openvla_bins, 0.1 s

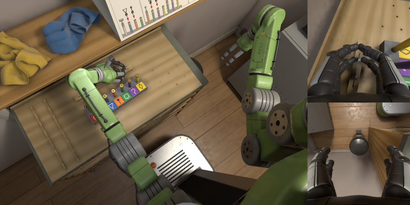R 401 -237 952, -8 27 96, -82 53 -22, 126, tips 18 -74 147, 18 74 147, -18 74 147, -18 -74 147. L -151 -152 909, 45 -27 85, 70 70 -14, 0, tips 18 4 146, 18 -7 146, -18 -14 146, -18 14 147. Base. Camera 894, 8 -27 -96

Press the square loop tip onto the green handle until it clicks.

128 128 128 128 128 128 255 128 128 128 128 128 128 128 128 128 128 128 128 128 128 127 128 128 128 0 128 128 128 128 128 128 128 128 128 128 128 128 128 128 128
